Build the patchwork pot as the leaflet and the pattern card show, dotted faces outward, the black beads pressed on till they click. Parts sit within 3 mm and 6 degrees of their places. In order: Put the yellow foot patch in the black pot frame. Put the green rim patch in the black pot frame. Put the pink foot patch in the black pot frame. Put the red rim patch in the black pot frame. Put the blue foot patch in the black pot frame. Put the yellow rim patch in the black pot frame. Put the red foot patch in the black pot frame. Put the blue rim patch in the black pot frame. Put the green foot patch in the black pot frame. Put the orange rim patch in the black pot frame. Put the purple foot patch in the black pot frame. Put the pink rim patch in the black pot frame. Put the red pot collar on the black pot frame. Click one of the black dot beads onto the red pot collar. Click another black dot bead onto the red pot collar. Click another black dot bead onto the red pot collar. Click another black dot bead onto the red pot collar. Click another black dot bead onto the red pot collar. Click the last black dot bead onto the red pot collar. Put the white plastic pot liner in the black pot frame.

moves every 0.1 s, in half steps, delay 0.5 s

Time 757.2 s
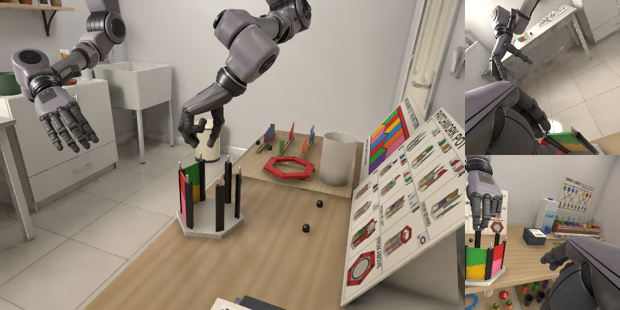C523 R420563410547588499544476414096t515488623i526605624m505606625r484606622l460602603e402506503 L487562407498600501598502482019t515470625i522437625m505437625r489460566l473462559e540496472

hold
hold
hold
B499500500
B496500500
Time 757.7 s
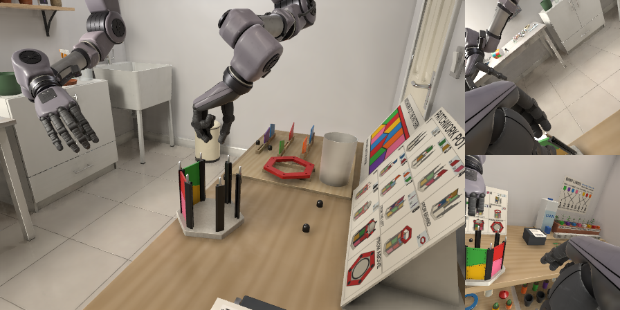C523 R420563410547589499544476414096t515488623i526605624m505606625r484606622l460602603e402506503 L492562415501600500592499462019t515470625i522437625m505437625r489460566l473462559e543493474

B489500500
B481500500
B472500500
L500500502 B465500500
B459500500
B452501500
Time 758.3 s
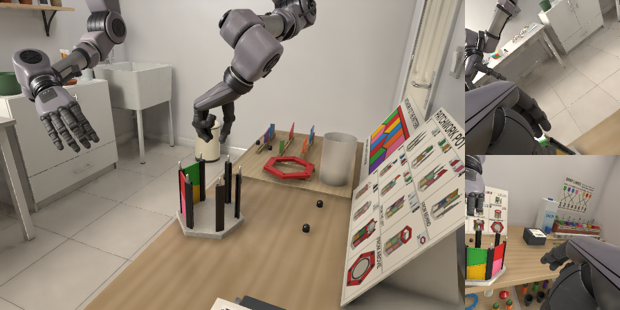C523 R421563411546589499544476414096t515488623i526605624m505606625r484606622l460602603e403506505 L493562416501600500592499462019t515470625i522437625m505437625r489460566l473462559e544493476

B446501500
B441500500
B437500500
B434500500
B433500500
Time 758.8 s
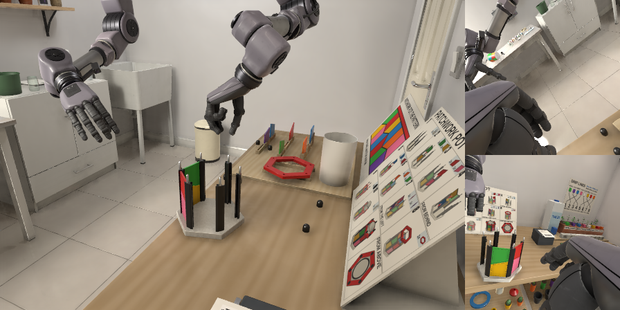C523 R427563427546589499544476414096t515488623i526605624m505606625r484606622l460602603e408506519 L499562432501600500592499462019t515470625i522437625m505437625r489460566l473462559e549493489

B431500500
B430500501
B429501501
B430501500
B433500500
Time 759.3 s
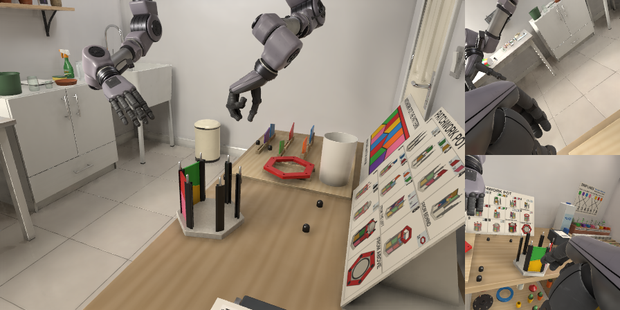C523 R441563459547589499544476414096t515488623i526605624m505606625r484606622l460602603e421506549 L513562464501600500592499462019t515470625i522437625m505437625r489460566l473462559e562493520

B436500500
B440500500
B444500500
B449500500
B456501500
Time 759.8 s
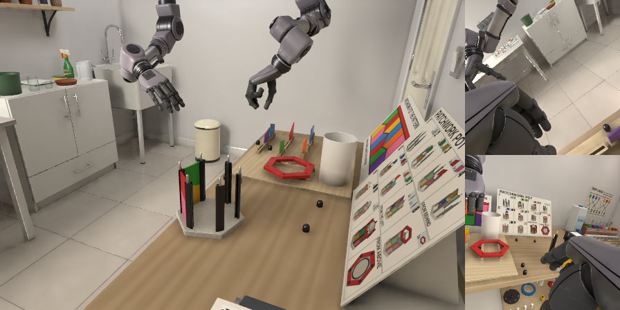C523 R455563495547589499544476414096t515488623i526605624m505606625r484606622l460602603e436506584 L527562500501600500593499462019t515470625i522437625m505437625r489460566l473462559e576493555

B462501500
B469500500
B476500500
B484500500
B493500500
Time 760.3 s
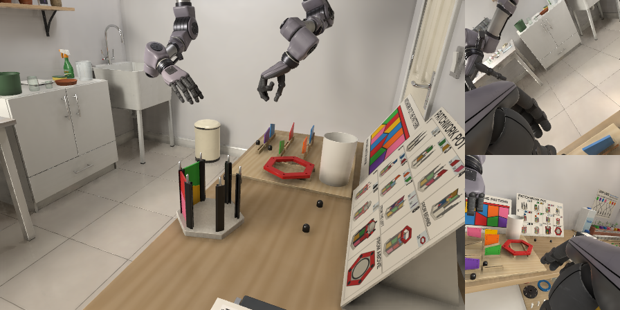C523 R468563525546589499544476414096t515488623i526605624m505606625r484606622l460602603e449506619 L540562530501600500593500462019t515470625i522437625m505437625r489460566l473462559e590493589

hold
hold
hold
hold
hold
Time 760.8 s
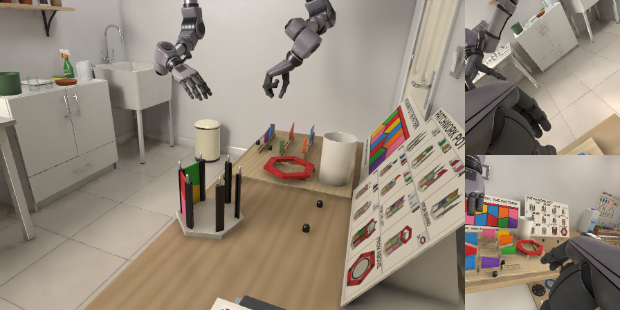C523 R472563536547589499544476414096t515488623i526605624m505606625r484606622l460602603e454506629 L544562541501600500593499462019t515470625i522437625m505437625r489460566l473462559e595493600

hold
L500508498
L498516498
L498524496
L497532494
L495538492
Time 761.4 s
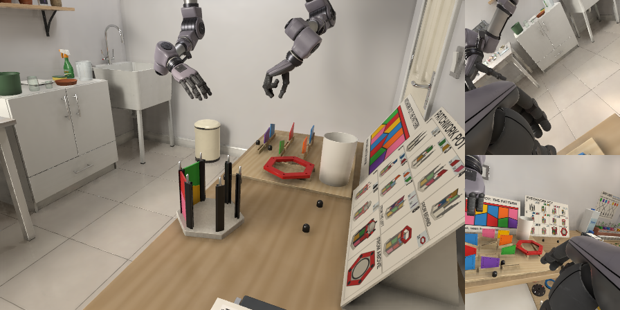C523 R472563535546589499544476414096t515488623i526605624m505606625r484606622l460602603e454506629 L544562541501600500593499462019t515470625i522437625m505437625r489460566l473462559e595493600

L494540495
L495542492
L497544492
L496544494
L496542496
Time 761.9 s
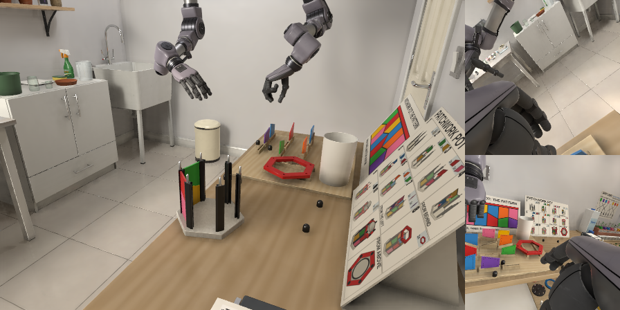C523 R472563536546589499544476414096t515488623i526605624m505606625r484606622l460602603e454506629 L544568540501600500593500462019t515470625i522437625m505437625r489460566l473462559e591496599

L496542496
L498542498
L498538498498500502500
L500536500
L500528500
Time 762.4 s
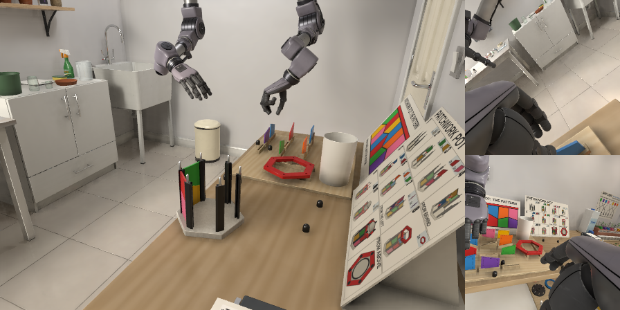C523 R472563535546589499544476414096t515488623i526605624m505606625r484606622l460602603e454506629 L542581538500600501593500462019t515470625i522437625m505437625r489460566l473462559e581501596

L500518502
hold
L500502500
hold
hold
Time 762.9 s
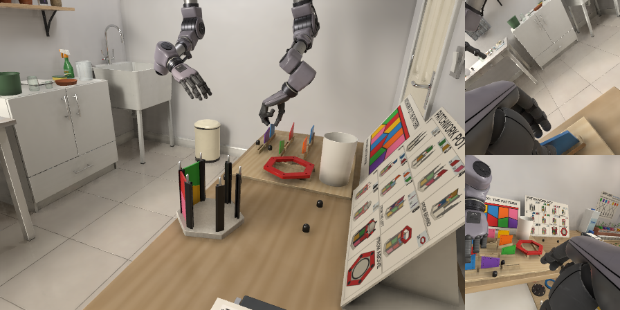C523 R472563535546589499544476414096t515488623i526605624m505606625r484606622l460602603e454506629 L542591538499600500593500462019t515470625i522437625m505437625r489460566l473462559e576503593

hold
hold
L500500498
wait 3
Lt500497500i500502500m500502500
Lt500494500i500505500m500505500
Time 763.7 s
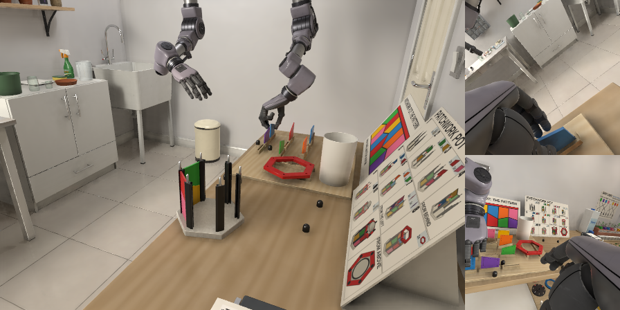C523 R472563535546589499544476414096t515488623i526605624m505606625r484606622l460602603e454506629 L542593538500600500593500462019t515470625i522437625m505437625r489460566l473462559e575503592

hold
Lt500494500i499505500m500505500
Lt500495500i499505500m500505500
Lt500495500i499505500m500505500
Lt500495500i499506500m500505500
Lt501496498i500502499m500502499
Lt502489496i500504498m500504498r500500498l500500499
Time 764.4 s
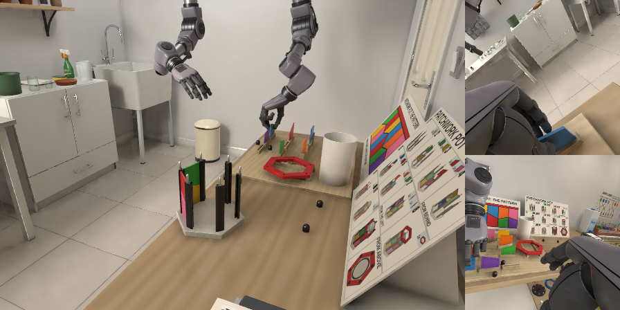C523 R472563535546589499544476414096t515488623i526605624m505606625r484606622l460602603e454506629 L542593537500600500593500462009t515465625i522441625m505442625r489460566l473462559e575503592

Lt502483493i500507497m500506496r500500497l500500497
Lt502482493i499508497m500507496
Li499509496m500508495r500500497
Lr500500497l500500498
Lm500508496l500500498
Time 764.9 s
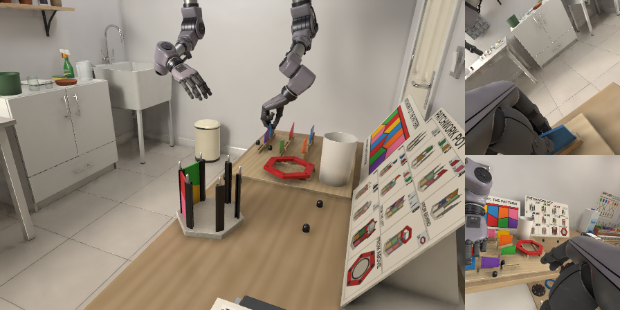C523 R472563535546589499544476414096t515488623i526605624m505606625r484606622l460602603e454506629 L542593537500600500592500462001t515462625i521446626m505446626r489460566l473462559e575503592

Lr500500497l500500498
Ll500499498
hold
Lr500499498l500499498
L500496500
